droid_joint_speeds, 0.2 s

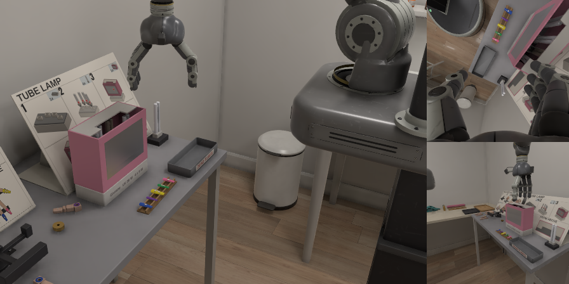R joints 10 33 0 106 -13 49 -50, 583 -97 296, -1 0 -100, 89 45 -1, 130, tips 0 -78 176, 30 75 178, 0 75 178, -30 75 178. Torso joints 930. Camera -40 930 765, 36 -80 -48, -90 -43 4

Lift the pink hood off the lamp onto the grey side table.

[-0.42, 0.19, -0.14, -0.32, 0.01, 0.14, 0.76, 0.15, 0.000, 0.000, 0.000, 0.000, 0.000, 0.000, 0.000, 0.000, 0.000, 0.000, 0.000, 0.000, 0.000]
